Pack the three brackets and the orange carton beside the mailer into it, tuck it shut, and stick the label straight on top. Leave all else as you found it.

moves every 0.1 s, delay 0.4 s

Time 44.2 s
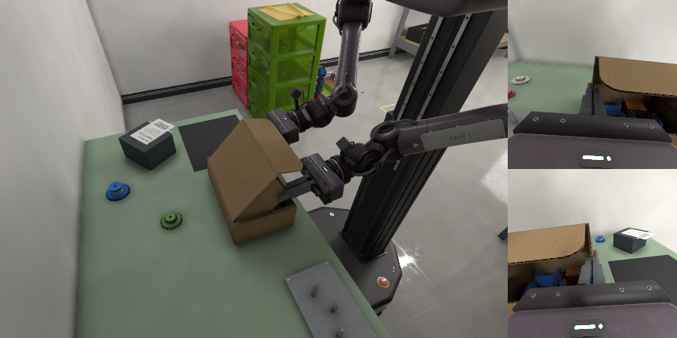C544 R495620404407514465464501593002e574562485 L514620354408513464463499593002e630562353

hold
hold
hold
L501502500500500499518
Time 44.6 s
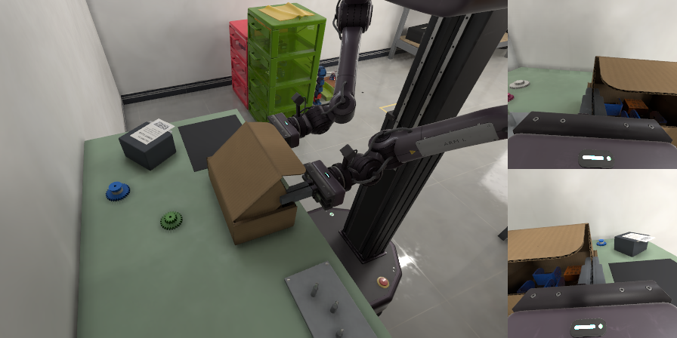C544 R495622404408508463463499593002e574563482 L514622354407508464464500593002e628563355

hold
hold
hold
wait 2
L511498505
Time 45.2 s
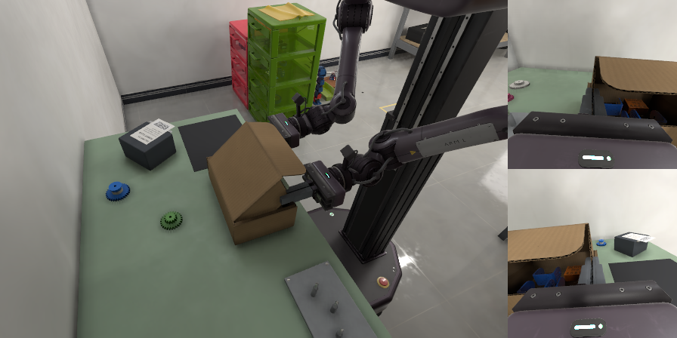C544 R495622404407508463463499593002e574563482 L514622354407508465465500594004e628563355

L530495512
L538495501499505496500
L530497477497514491500e534475448
L517499457495520487500
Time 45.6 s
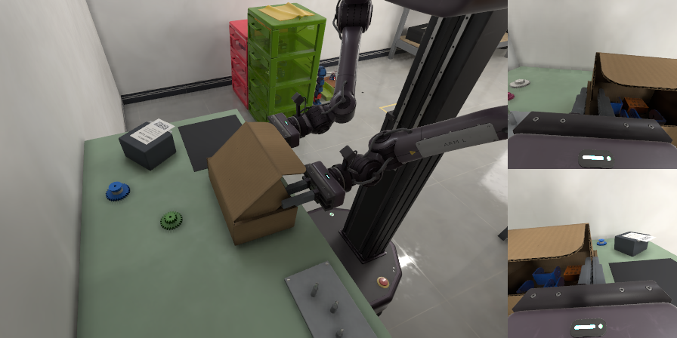C544 R495622404408509463463500593002e574563482 L514622354407509464464501593020e628563355

L507499449494523485500
L491497454495523485480
L472494467495523485500
L457493482494523484500
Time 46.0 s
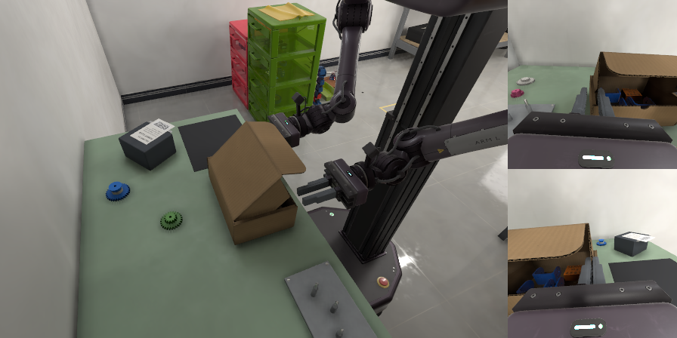C544 R496622405408509463463499593002e574563482 L527621352405515473474505596020e639556345

L449492495494523484500
L447491502494523484500
L448491506494523484500
L454494516495523484500
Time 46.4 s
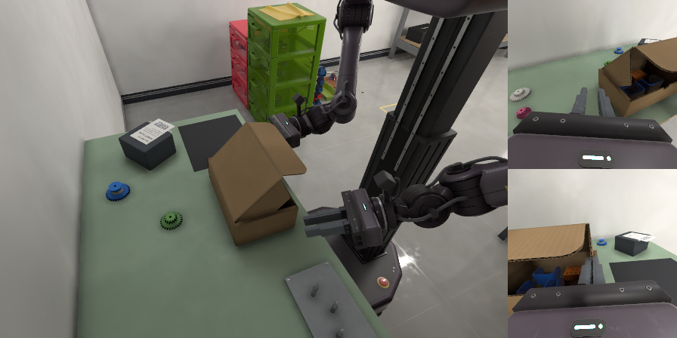C544 R496622404408509463463500593002e574563483 L524620333407535504510514599019e638541313

L464498533495522484500
L473502548494523484500
L479504555494523484500
L482505557495521485500
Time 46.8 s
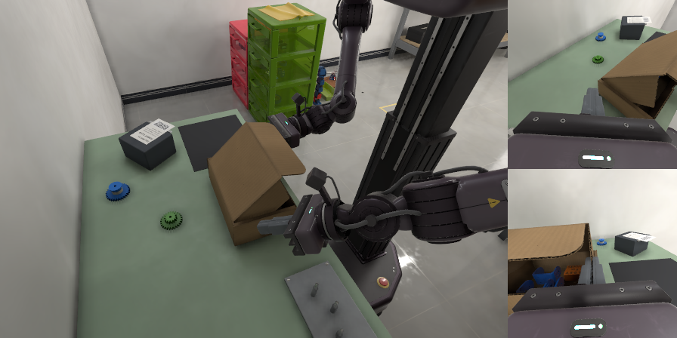C544 R496622404408509463463499593002e574563483 L501617332424557530546516587000e619539302

L482506558496517488500
L489508546497511492500
L503512524498505496500
R501499501499500501518 L510511508
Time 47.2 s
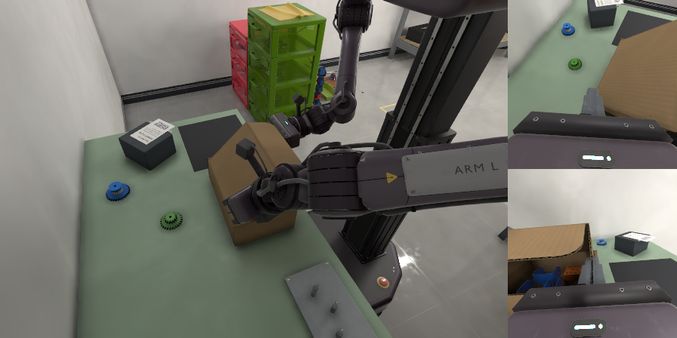C544 R496622404408509463463499593002e574563483 L487618349453575546575507566000e590543305

hold
hold
R500499500
L501501500500500500500
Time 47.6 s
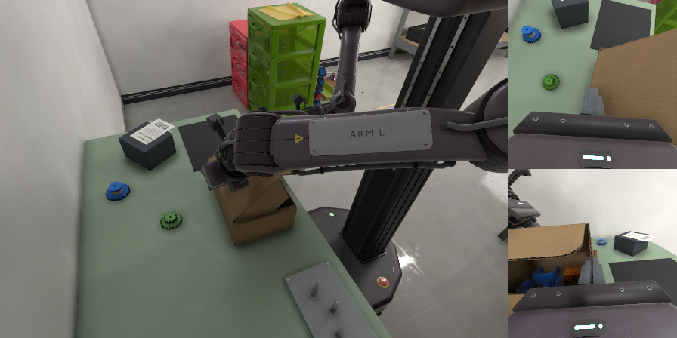C544 R495622404408509463463500593002e574563483 L482622368471582549586499551000e572545315

hold
R511498505
R530496512
R540490516503498496500
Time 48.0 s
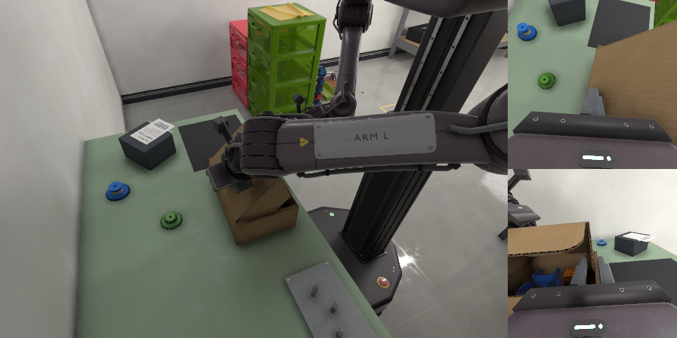C544 R496622404408509463463500593020e574563482 L483623368471582549586500551000e572545315

R539481515507494490500e505479547
R530473510510491485480e492473556
R518466505511490482500e484471553
R510463495512489480500
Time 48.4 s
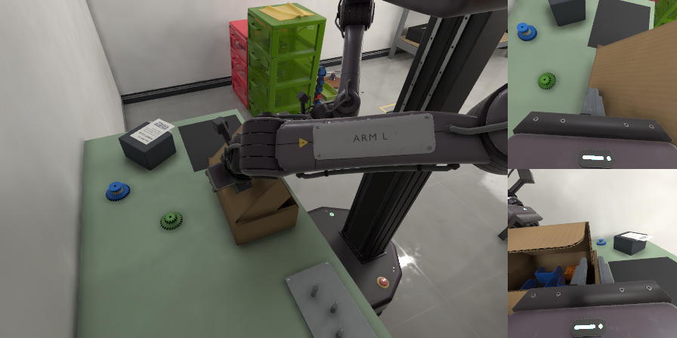C544 R501621407408509463463500593020e577562485 L483623368471582550586499551000e572545315

R507464483513488479500
R505473471513488480500
R504489460513488480500
R503499453511489481500
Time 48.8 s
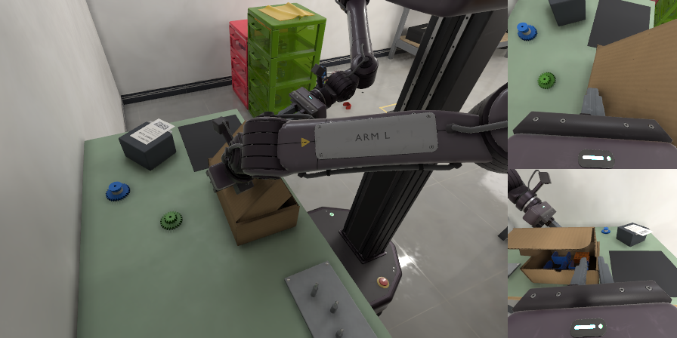C544 R514610412417533456452496587020e575551507 L484623368471582549586500551000e573545315

R502500451508492486500
R501499460505495492500
R502499480
hold
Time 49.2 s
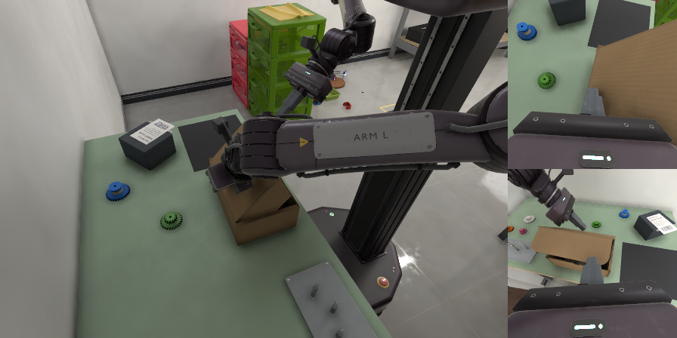C544 R516599400441565453435497576000e570551508 L483623368471582549586500551000e572545315

R502500502500500499500
hold
hold
hold
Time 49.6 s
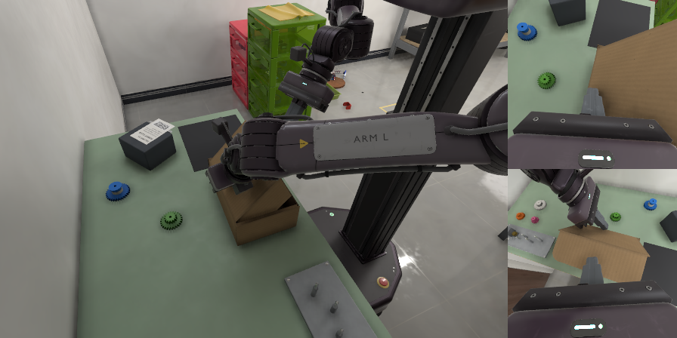C544 R517599383454576454429500570000e569561490 L483623368471582550586499551000e573545315

R504515501e499499504 L504501500
R506529501 L508502499
R505529501 L508502499
R502523500 L506502500
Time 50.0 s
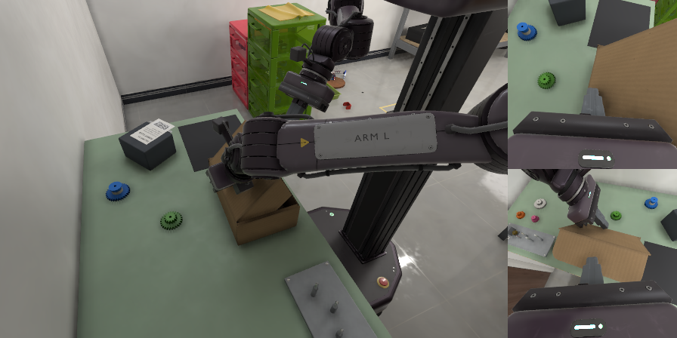C544 R517599384455577454429500570000e569562490 L484623368471582550586500551000e573545315

R499521500 L504502501
R497519499 L504502501
R496517499 L504502501
R494516498 L504502501
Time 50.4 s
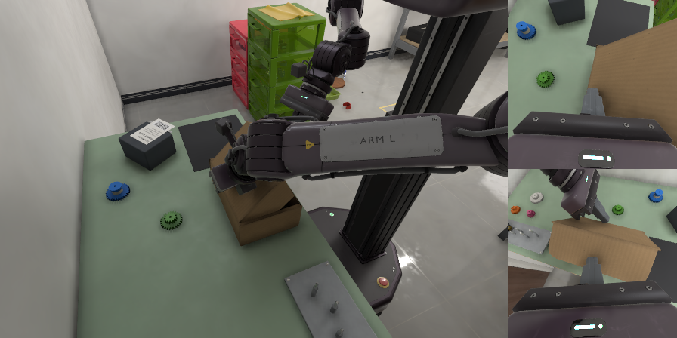C544 R518609384455577454429500570000e569561492 L485623368471582550586500551000e574546314

R494514498 L505502501
R494512499 L505501501
R497511500 L505502501
R500511501 L505503501
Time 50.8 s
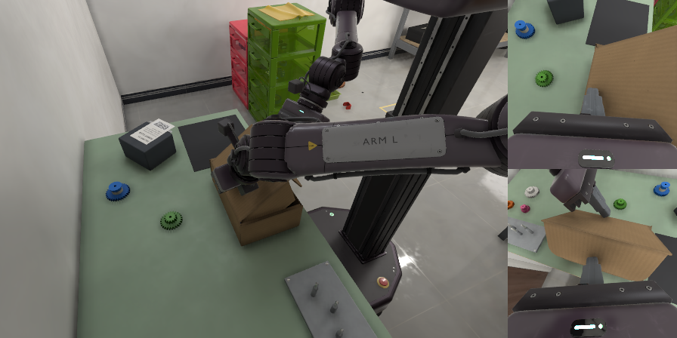C544 R517617383455577454429501570000e569561491 L486624368471582550586500551000e575546314

R502511502 L505503502
R503510502 L506503502
R508506504 L506504502
R513501510 L506506502
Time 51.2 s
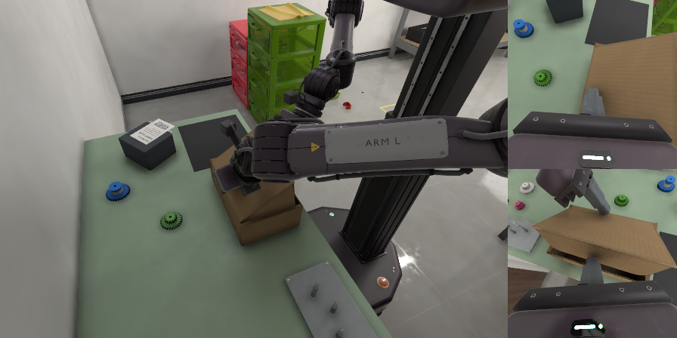C544 R515623382455577454429501570000e569562489 L487625368471582550586500551000e576546313

R509496529500500501500 L507508502
R500493548 L508510503
R486492556 L508514503
R475491555500499501500e480470547 L505512503
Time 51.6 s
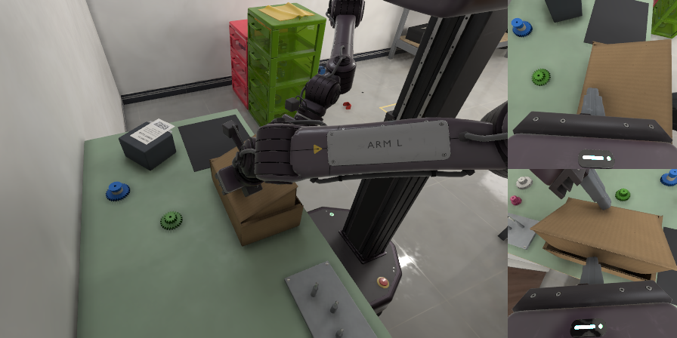C544 R518627383455577454429501570000e570562489 L488625368470582550586500551000e577546313

R470490553503493507500 L504509502
R467490552507487514540 L504505501
R465491549510483519500 L508490498e503494492
R462492545511481522500 L512476492
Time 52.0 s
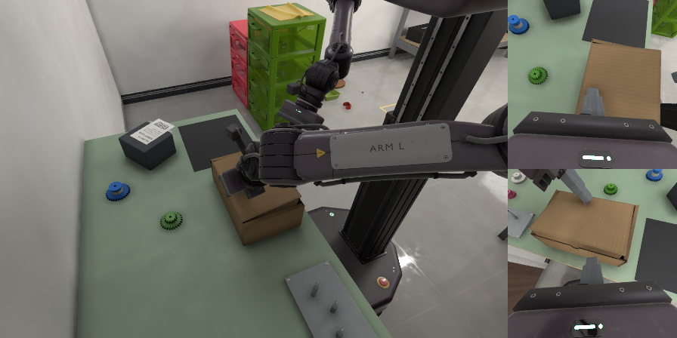C544 R517625401455577454429500570000e569553505 L489628369470582550586500551000e577547314

R456492541511479523500 L514471482
R451493537511479523500 L521478474
R448495532512480523500 L524484469
R448497529512480523500 L523488471
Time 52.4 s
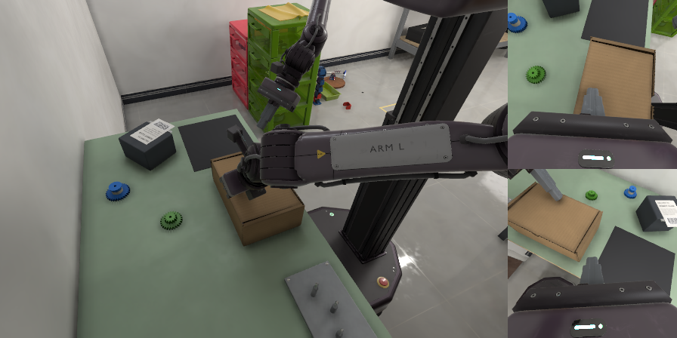C544 R502621424449572453420480556000e557537523 L491628369471582549586499551000e579547313

R448497528511480523500 L515493482
R447497527511480523500
R445499525511480523500
R445502521511480523500
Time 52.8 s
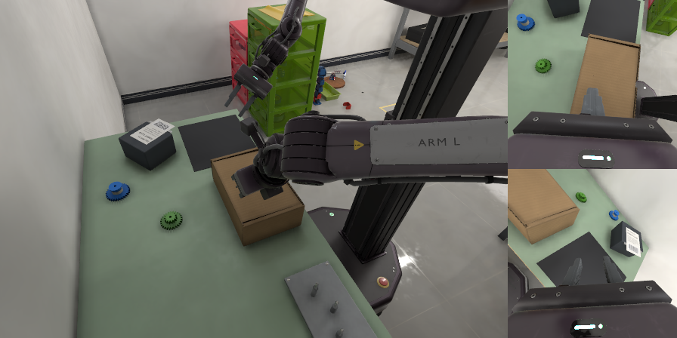C544 R480618440442561446420445524040e545526529 L499618358471582549586500551000e588541304

R449511508512480523500
R455518494511481521500
R474512491507488513500
R493502496
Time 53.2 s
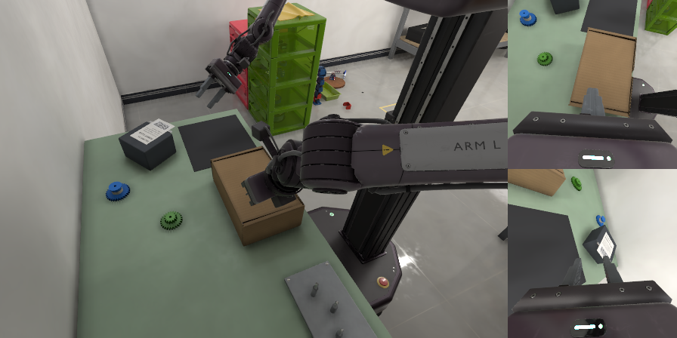C544 R456618451440549437443418490040e538526526 L502616354471582549586500551000e592539301

hold
R503499501
L502499500
R500500500500500500500
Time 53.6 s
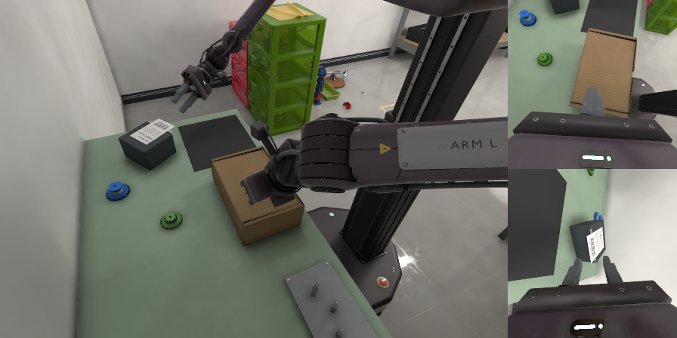C544 R437623451445542428474409467040e528537515 L502616354471582549586499551000e592539301

hold
L501500499
L501500498
hold
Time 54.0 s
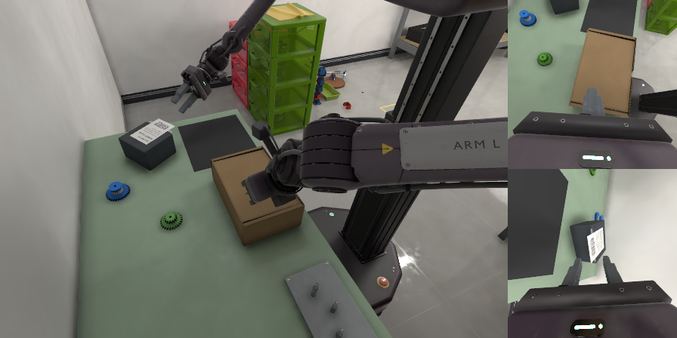C544 R437623451445542428474409467040e528537515 L502616354471582549586500551000e592539301

hold
hold
R495503490500498500500
R488506481500497500500
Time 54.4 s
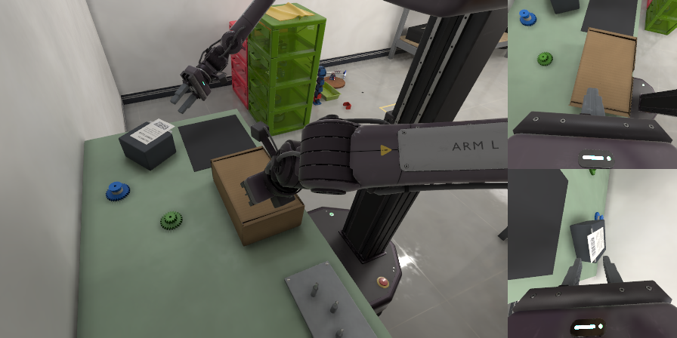C544 R437624451445542428474409467040e528537514 L502616354471582549586500551000e592539301

R485507476500497500500
R486508477500497500500
R489507481
R493505487500499500500
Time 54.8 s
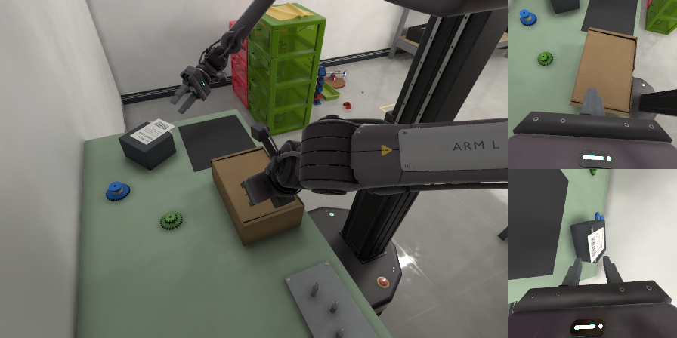C544 R437624451445542428474409466040e527538513 L502616354471582549586500551000e592539301

R497502493
hold
hold
R501499500501500500460
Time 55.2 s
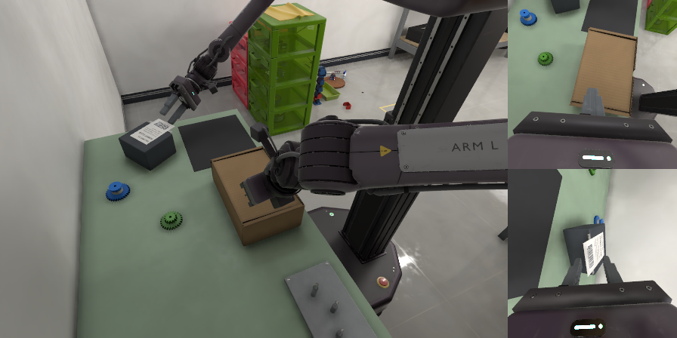C544 R430628441448542425476409466040e521543503 L502616353471582549586500551000e592539301

R501499500
hold
hold
hold
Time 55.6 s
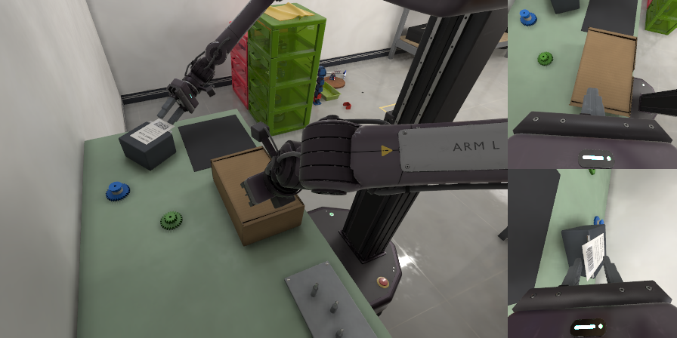C544 R428629439449542425476409466040e520544501 L502616354471582549586500551000e592539301

hold
R502499501
R504493502
R506484505500500500500
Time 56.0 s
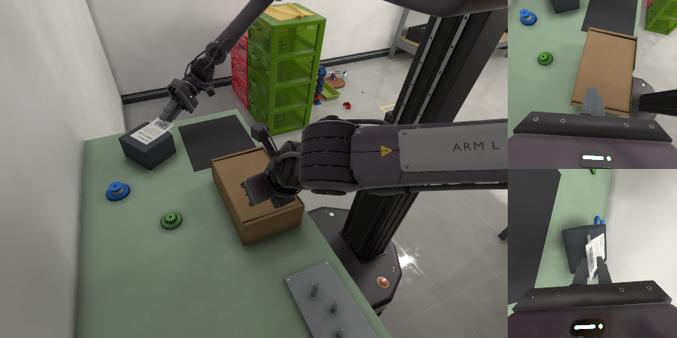C544 R428629439449542425476409465009e519544501 L502616353471582549586500551000e592539301

R513470511
R520458511
R528460498
R533469482
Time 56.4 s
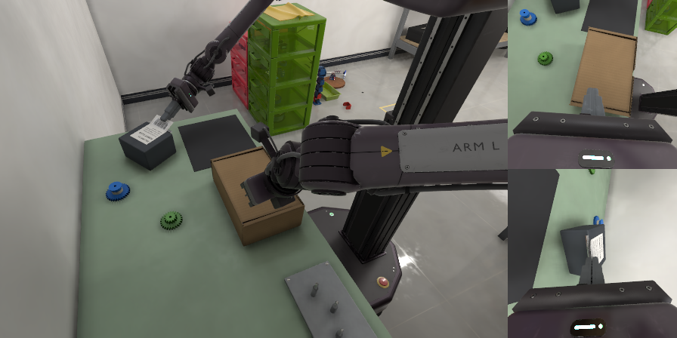C544 R428627438449542425476409465000e520543502 L502616353471582549586499551000e592539301

R534481469499504500500
R533490461499508500500
R534495460500509500500
R535496462500509500500
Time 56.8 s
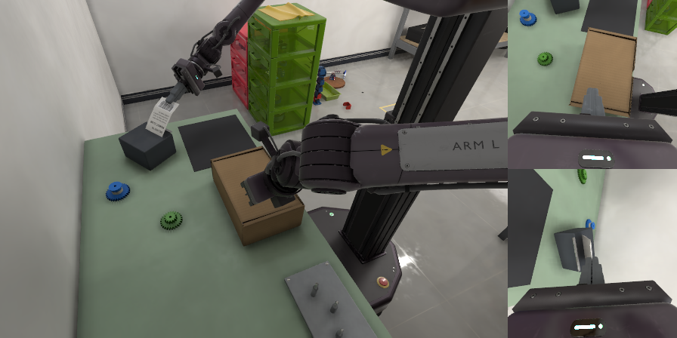C544 R436613442449542425476409465000e526532517 L502616354471582549586500551000e592539301

R535498463500509501500e510520490
R534498463500509501500
R534498463500509500500
R535499464500509500500
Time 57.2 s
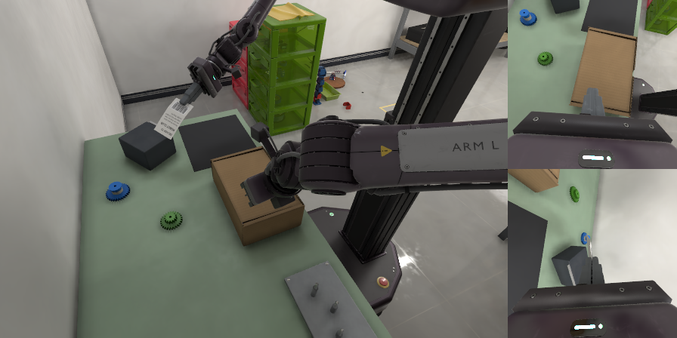C544 R451607427442542430473409468000e532532520 L502616353471582549586499551000e592539301

R537500465500509500500
R539501466500509500500
R540501468499510501500
R540502470500510501500
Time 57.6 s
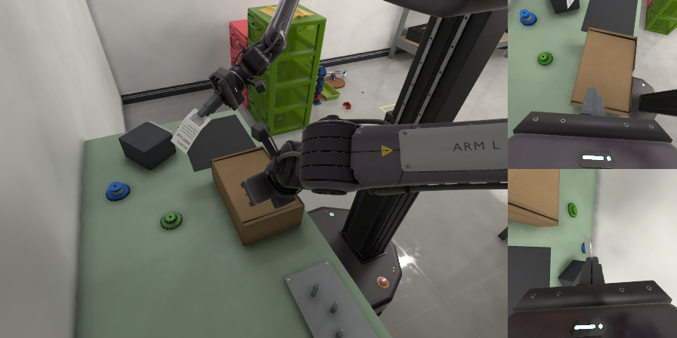C544 R466607410433542439469409472000e538542515 L502616354471582549586500551000e592539301

R540502469500509500500
R540502469500509500500
R541502469500509500500
R539502472500509500500
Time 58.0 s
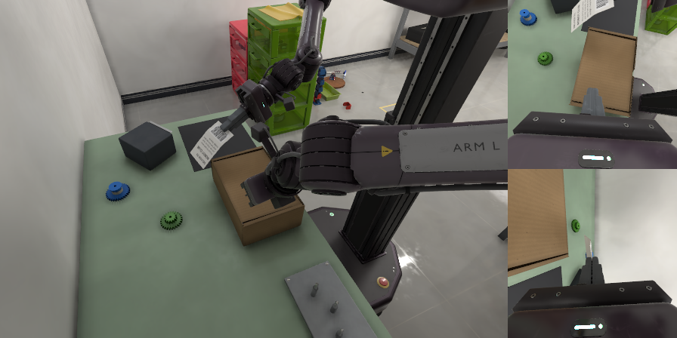C544 R483607396425542449465409477000e549556502 L502616353471582549586500551000e592539301

R524501484
R508500495500502500500
R500500502
hold
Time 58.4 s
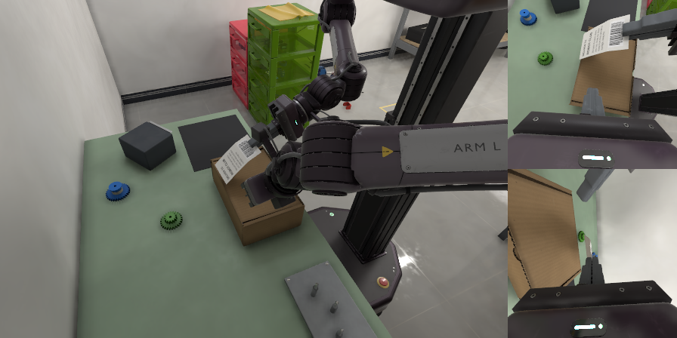C544 R500608382419542460462409481000e564565482 L502616353471582550586500551000e592539301

hold
hold
R498511502 L496500510500501500500
R496522505 L489500521500503500500
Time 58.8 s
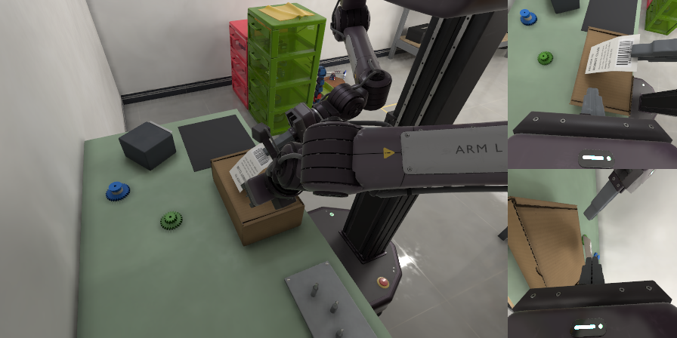C544 R507609377417542464461409483000e569566475 L502616353471582550586500551000e592539301

R500524507499499500500 L485501527500503500500
R507521508 L486503528500503500500
R510520507 L488506526500503501500
R509519504 L489509524499503501500
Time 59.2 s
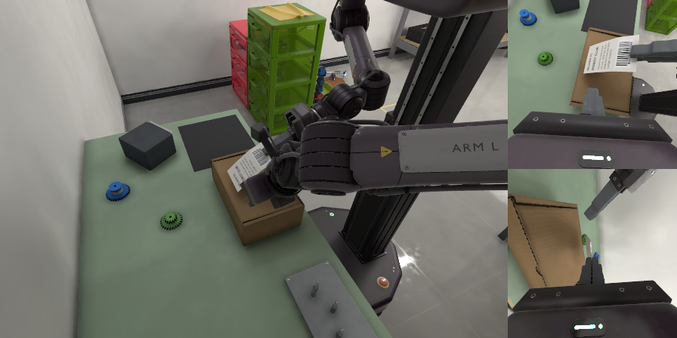C544 R506611378417542464461409483000e569566475 L502616355471582550586499550000e590540302

R506518502 L491513522500503500500
R503515502 L491516520500502500500
R501508502 L495519513
L499519506
